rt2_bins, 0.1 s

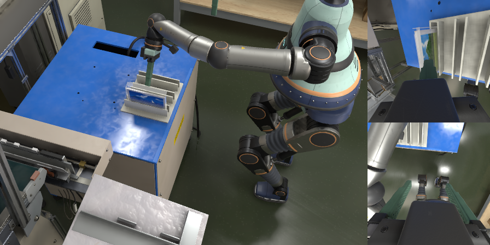R 403 81 413, 0 0 -100, 0 -100 0, 80. L 600 261 134, 0 51 -86, 0 -86 -51, 0. Camera 242 1138 1172, 14 -58 -81, -96 -28 4

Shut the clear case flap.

0 128 128 128 128 128 128 0 128 129 129 121 127 128 255
